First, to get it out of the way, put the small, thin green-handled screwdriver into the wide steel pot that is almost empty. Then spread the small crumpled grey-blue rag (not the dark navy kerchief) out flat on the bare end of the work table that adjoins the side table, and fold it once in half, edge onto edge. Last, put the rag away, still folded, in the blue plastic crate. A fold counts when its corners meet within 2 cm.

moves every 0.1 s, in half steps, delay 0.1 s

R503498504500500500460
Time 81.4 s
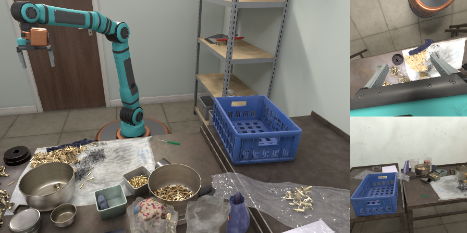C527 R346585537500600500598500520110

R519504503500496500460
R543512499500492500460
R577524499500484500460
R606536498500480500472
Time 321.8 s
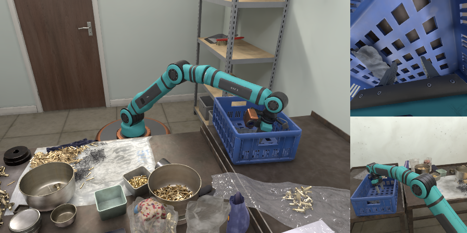C527 R603672520482598510484507402062

R491466554493404465500
R496486556497398480500
R498498557498394490500
R500506561499392497500
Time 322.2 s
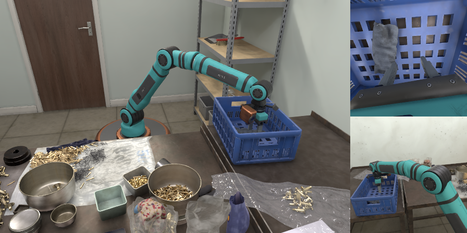C527 R602666529501600501535501407062

R502508562498392499500
R502512562500392500500
R502514557501396498500
R501514550501406498500
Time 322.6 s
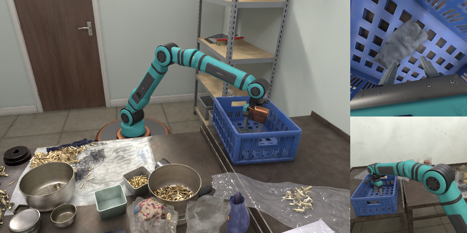C527 R603668539501600502587500450062

R500518540501424498500
R499528529500450500500
R498540521
R499548515
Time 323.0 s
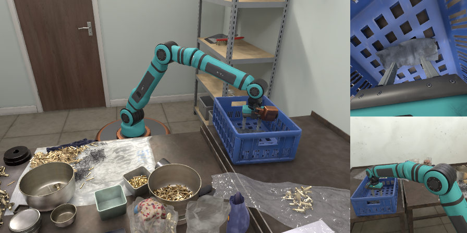C527 R603671545501600503599500487062

R499546511
R496532507
hold
hold
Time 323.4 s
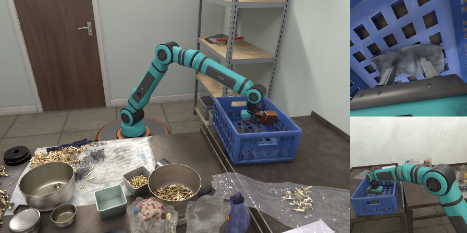C527 R603679547500600503600500491062

R499502502
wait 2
R499502506501510498500
R499502511501520498500
R499502515501530498500
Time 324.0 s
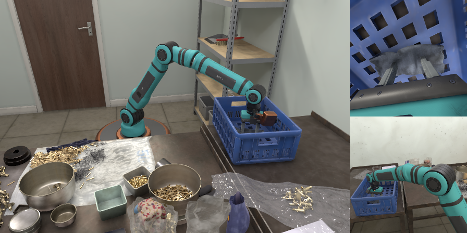C527 R603679547500600503599500490062

R500502518500534500500
R500502518500534500500
R500502518500534500500
R500502518500534500500
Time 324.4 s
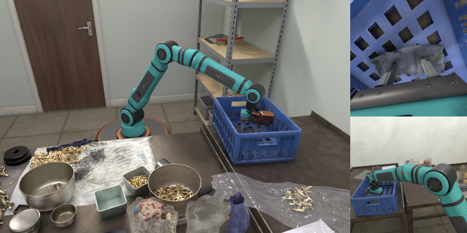C527 R603679549501600502596500473062

R500502518500536500500
R500502518501534498500
R499502515501532498500
R499502511501522498500
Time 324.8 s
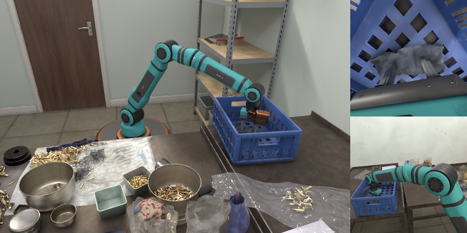C527 R604679552501600502590500455062

R499502506500514500500
hold
hold
hold
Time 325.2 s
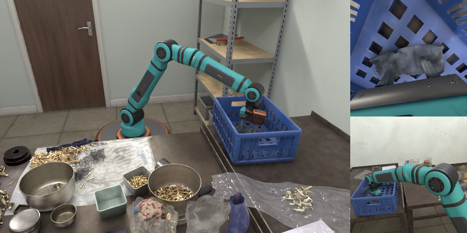C527 R604679553502600502585500447062

R499480502
R497460501
R498444495501506498500
R497438485501514498500
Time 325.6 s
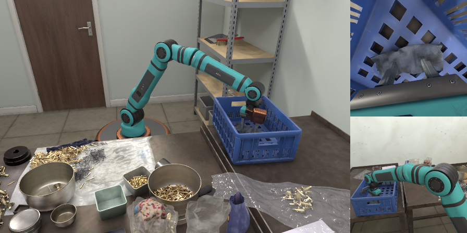C527 R604676553502600502585500447062

R496450464500536500500
R495460444500560500500
R494472423500580500500
R495474412500592500500
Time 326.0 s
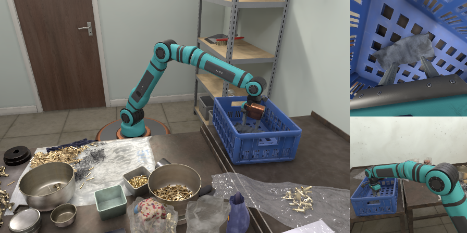C527 R603669547502600502571500430062

R496478406500598500500
R495482405499600502500
R497496413500594513500
R500512421504584527500
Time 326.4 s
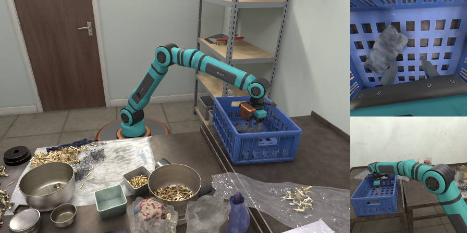C527 R603666532503600501524500403062

R506534436511572539500
R508546448515562546500
R507546461516548544500
R505536473513536536500
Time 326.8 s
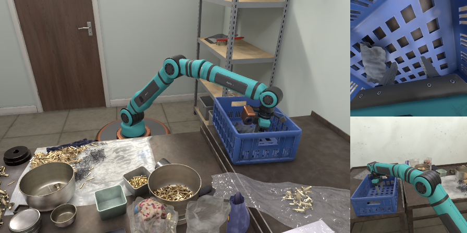C527 R604671521484598509482506402062

R501522485509522522500
hold
R497500501502504505500
hold
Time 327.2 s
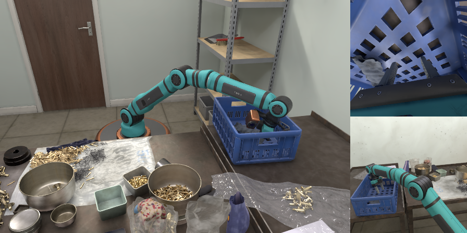C527 R604675518473595516469507405062

hold
hold
R506490501496498491500
R513484500489496481500
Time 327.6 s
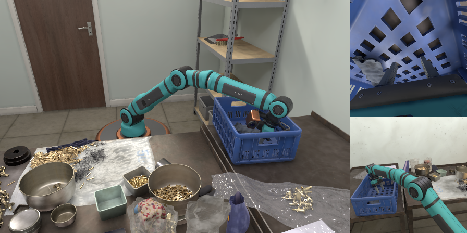C527 R605675518473595516469507405062

R521476502484492469500
R524474501482492466500
R524474501483492467500
R521478499487494473500
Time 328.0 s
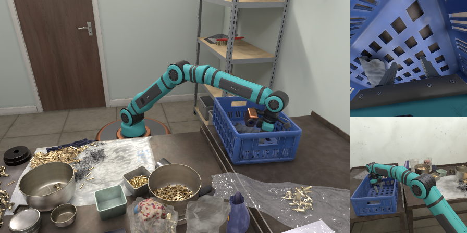C527 R608672518487599508473504404062

R512484499491496482500
hold
hold
hold
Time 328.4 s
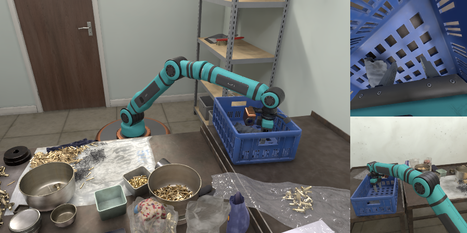C527 R610670518496600503475502403062

hold
R497470505499492497540
R497438510497484496540
R495400515496474494540
R493376519496468494521
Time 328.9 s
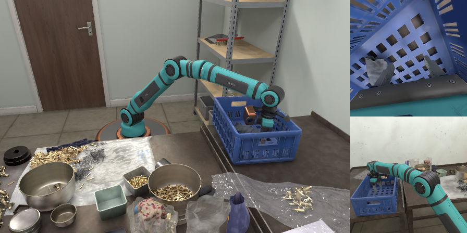C527 R610665518497600502480501402100

R495364522497464492500
R501360525497460492500
R513370536498448495500
R525380549498436495500
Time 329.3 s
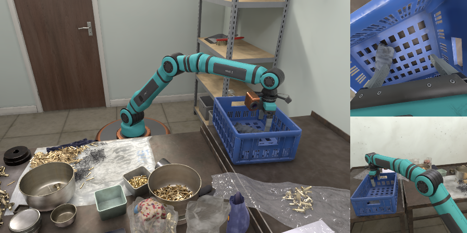C527 R610644522501600500501500400110

R541398561499422497500
R553412572499414497500
R560424576500410500500
R562432577500412500500
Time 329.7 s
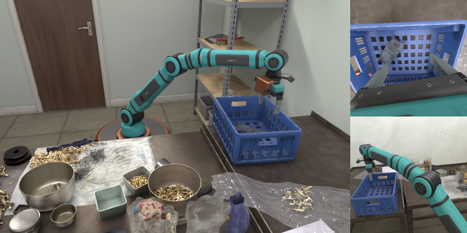C527 R617628531503600500543499410110

R555442568500422500500
R545454557501438498500
R527470539501460498500
hold
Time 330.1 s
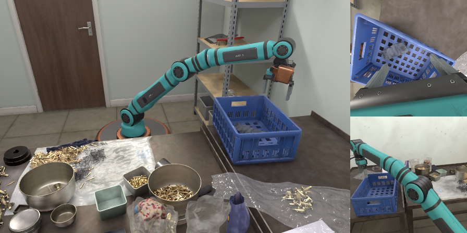C527 R626619541502600501576499435110

hold
hold
hold
hold
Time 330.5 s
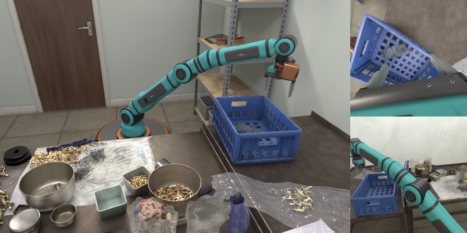C527 R627618543502600502580499440110

hold
hold
hold
hold
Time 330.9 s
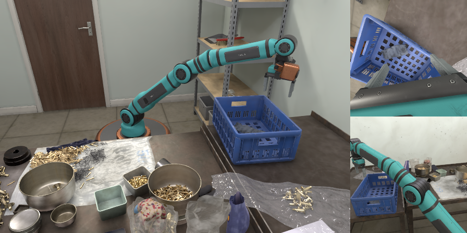C527 R627618543502600502580499439110

hold
hold
hold
hold
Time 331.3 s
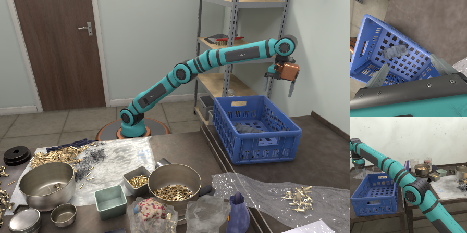C527 R627618543502600502580499439110

done
